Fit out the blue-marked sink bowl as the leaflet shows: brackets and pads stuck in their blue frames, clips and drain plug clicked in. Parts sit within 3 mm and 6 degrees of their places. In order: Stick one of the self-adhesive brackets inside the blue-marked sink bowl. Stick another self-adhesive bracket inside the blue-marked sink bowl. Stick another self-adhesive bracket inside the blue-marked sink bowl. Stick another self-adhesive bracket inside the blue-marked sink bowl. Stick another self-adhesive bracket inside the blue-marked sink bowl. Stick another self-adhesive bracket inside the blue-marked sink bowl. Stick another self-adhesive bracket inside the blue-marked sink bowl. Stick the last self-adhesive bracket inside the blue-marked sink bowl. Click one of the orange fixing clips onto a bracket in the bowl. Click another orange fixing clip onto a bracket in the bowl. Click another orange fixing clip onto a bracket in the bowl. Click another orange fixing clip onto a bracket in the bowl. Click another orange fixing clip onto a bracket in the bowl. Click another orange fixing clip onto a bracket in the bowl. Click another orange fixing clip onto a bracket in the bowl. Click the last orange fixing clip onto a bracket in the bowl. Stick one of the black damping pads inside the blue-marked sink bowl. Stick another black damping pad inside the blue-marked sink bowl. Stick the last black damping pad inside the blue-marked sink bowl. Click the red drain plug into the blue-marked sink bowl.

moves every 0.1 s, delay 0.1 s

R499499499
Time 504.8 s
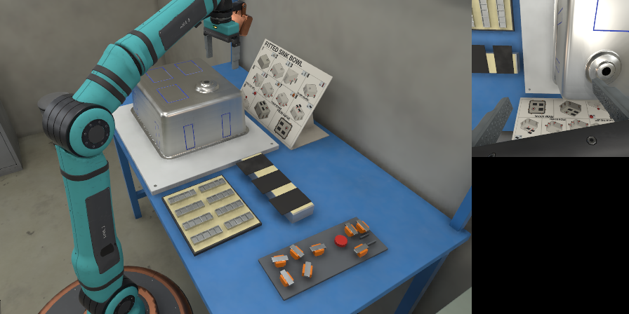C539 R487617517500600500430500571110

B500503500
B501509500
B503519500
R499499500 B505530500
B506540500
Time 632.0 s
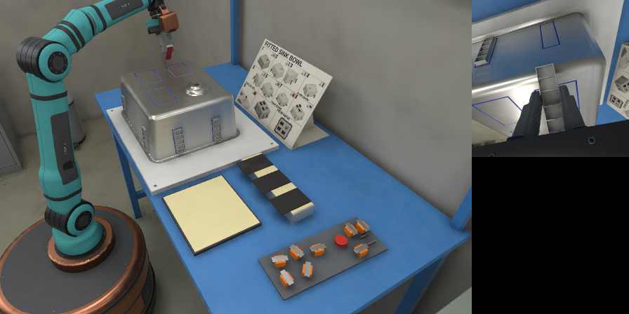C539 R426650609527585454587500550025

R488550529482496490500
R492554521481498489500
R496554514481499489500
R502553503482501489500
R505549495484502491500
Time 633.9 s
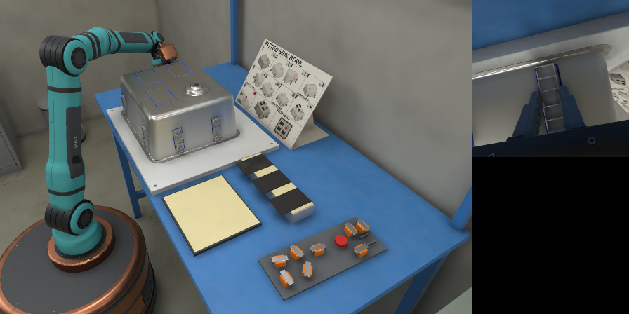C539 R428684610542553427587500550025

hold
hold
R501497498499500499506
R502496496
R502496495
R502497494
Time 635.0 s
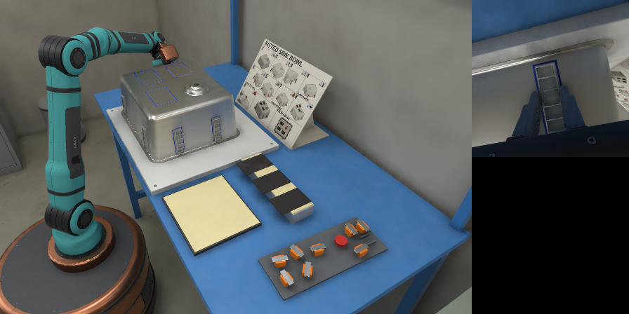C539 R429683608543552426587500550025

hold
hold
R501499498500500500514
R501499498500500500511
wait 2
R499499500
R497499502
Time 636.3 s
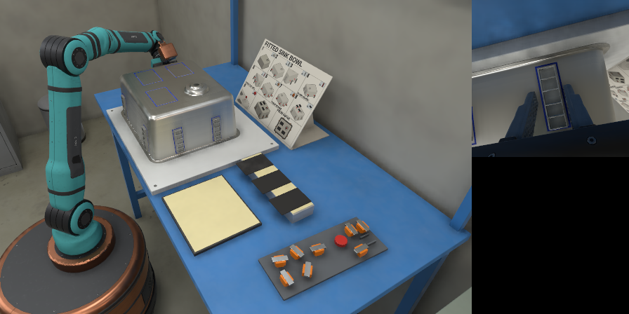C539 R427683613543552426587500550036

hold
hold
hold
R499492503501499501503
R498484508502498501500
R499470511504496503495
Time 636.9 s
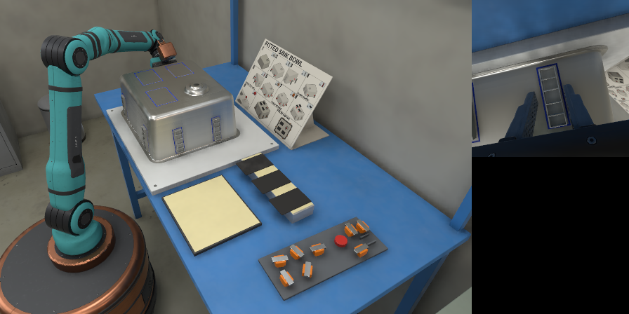C539 R426682614543552427586500551039

R503458509507493504500
R511446502510490506500
R518440494512487508500
R524441486512485509500
R528445480512484510500
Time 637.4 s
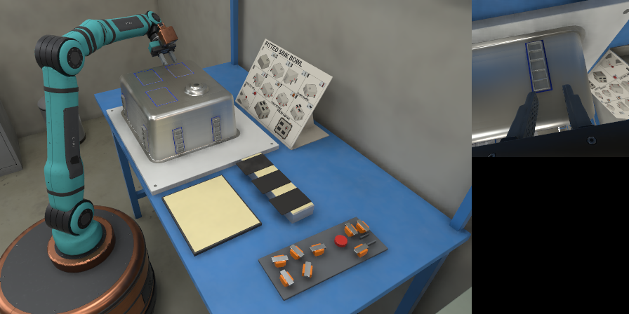C539 R430661616547565440579500562034

R531452473512484510500
R533459467512484511500
R535467460511483511500
R536474455509483511500
R537482450508484511500
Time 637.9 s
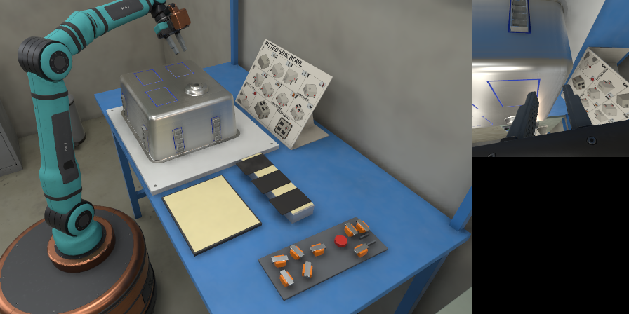C539 R446641601545583467559500581034

R537489448507485511500
R537494447507486510500
R536497446506486510500
R535500445505487509500
R533503443504487509500
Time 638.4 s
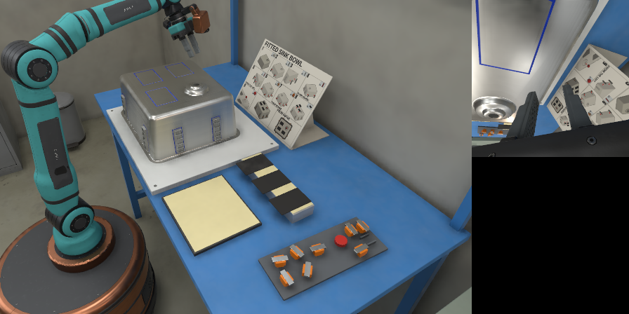C539 R463639578536592485539500592034

R533505444503488509500
R532506444503488509500
R532507444502488509500
R531509442502488509500
R530510441502488508500
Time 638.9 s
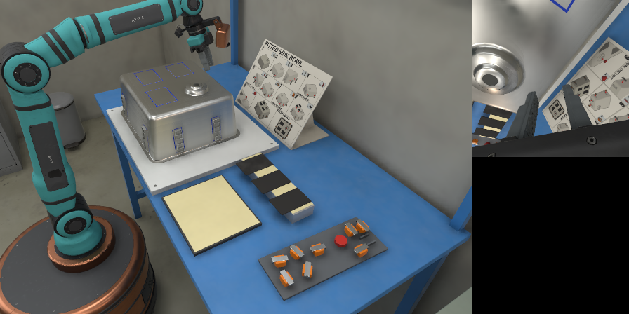C539 R476642555525597494522500597034

R530511441501488508500
R529512441501487509500
R529512441500487509500
R528513440500487509500
R526514440499487509500
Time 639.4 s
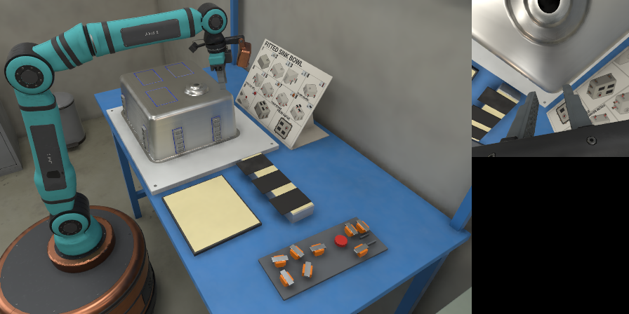C539 R490648529512599500502499600034

R523514440499487509500
R522515440498486510500
R520513440498486510500
R519514440497485510500
R518513440497485510500
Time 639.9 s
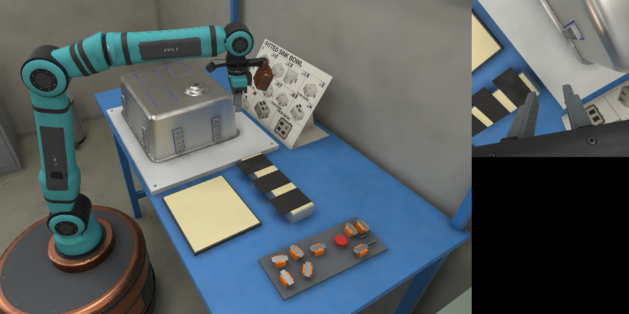C539 R502655499495600500479499598034

R518513440496484510500
R519512439496484510500
R521511438495483509500
R520511436495483509500
R519512435494483509500
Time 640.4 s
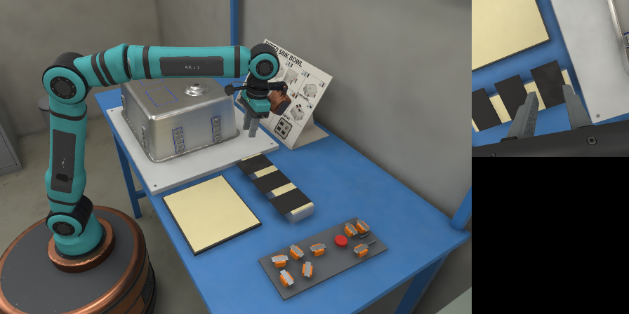C539 R511661474482598492457499590034

R518512435494483508500
R518511436494482508500
R519511436494482507500
R521511435493482507500
R522511435493482506500
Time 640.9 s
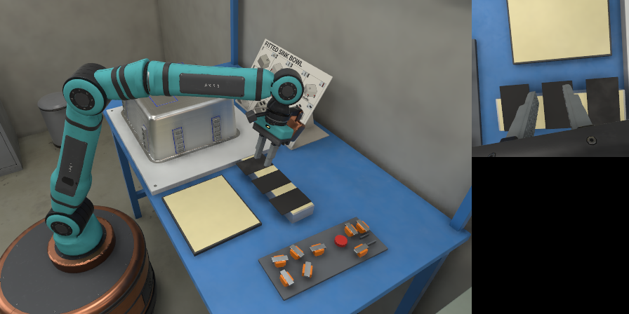C539 R520666445474594479434499576034

R523510435493482505500
R523511437493482504500
R524511437492482504500
R524514438492482504500
R525515437493482503500
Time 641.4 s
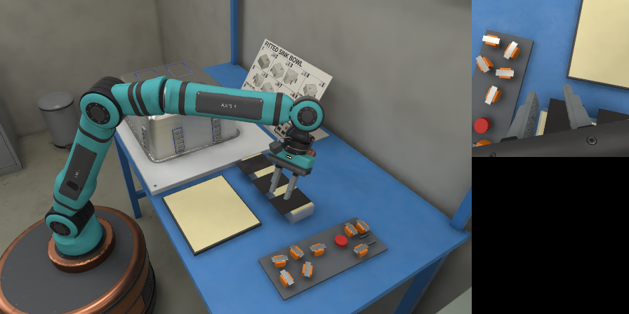C539 R530672416475589463416499555034

R525517437493482502500
R525519438494483501500
R523522443494485501500
R520526450495487501500
R515526463495490500500
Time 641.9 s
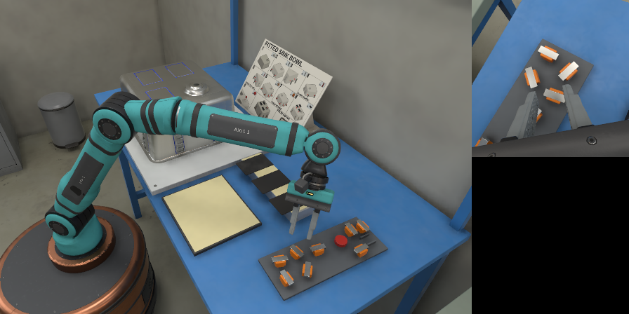C539 R542683387483585449405499531034

R509525475497493500500
R504519487498496499500
R500513494
R499507498
hold
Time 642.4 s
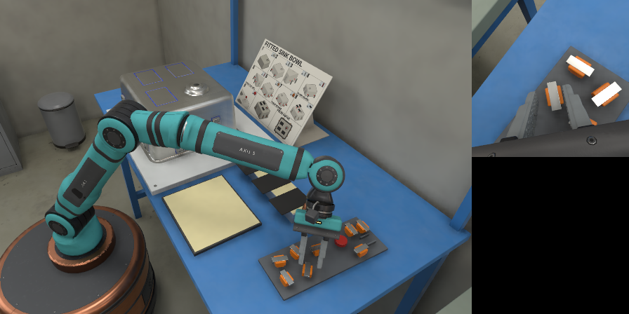C539 R545692380486583446403500524034

hold
hold
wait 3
R498498502
hold
hold
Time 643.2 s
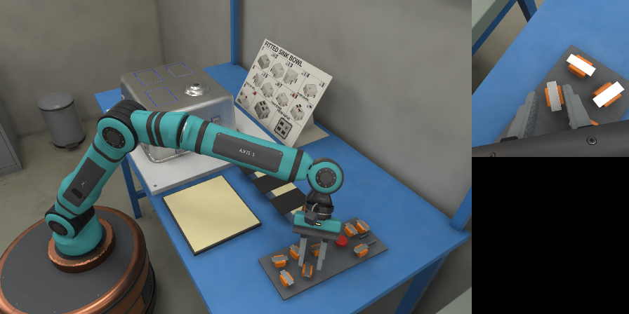C539 R545692380487583446403500524034

hold
hold
R497502498
R496506497
R496509497
R498509499
